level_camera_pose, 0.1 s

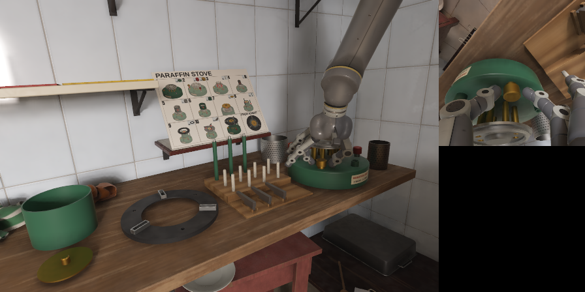R 313 262 740, 1 92 38, -96 -10 26, 38, tips 0 -32 176, 30 102 173, 0 30 178, -30 102 173. Base. Camera 355, -2 25 97, 100 6 0
R578565435501592538404490526038t500500500i500500500m500500500r500500500 B500500500

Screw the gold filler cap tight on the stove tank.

R578566435501592538404490526045t500495500i500516489m500502500r500517489
